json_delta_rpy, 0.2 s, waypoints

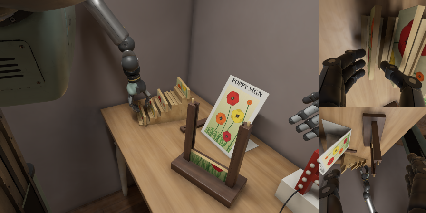R 626 -112 1130, -38 48 -79, -78 -62 0, 126, tips 0 -75 145, 23 74 147, 0 74 147, -23 74 147. L 337 473 850, 17 -1 -98, 98 -2 17, 28, tips 0 24 145, 23 -22 147, 0 -22 147, -23 -22 147. Base. Camera 173 -411 1399, 24 82 -53, 96 -28 0

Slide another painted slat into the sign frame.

{"right": {"position": {"x": -0.1, "y": 0.0, "z": 0.1}}, "left": {"position": {"x": -0.3, "y": 0.2, "z": -2.1}, "grip": 0.22, "thumb": {"thumb_x": 0.0, "thumb_y": -0.3, "thumb_z": -0.1}, "index": {"index_x": 0.0, "index_y": 0.6, "index_z": 0.0}, "middle": {"middle_x": 0.0, "middle_y": -0.1, "middle_z": -0.1}, "ring": {"ring_x": 0.0, "ring_y": -0.1, "ring_z": -0.1}}, "base": {"forward": 0.0, "left": -0.2, "turn_left": 0.0}}
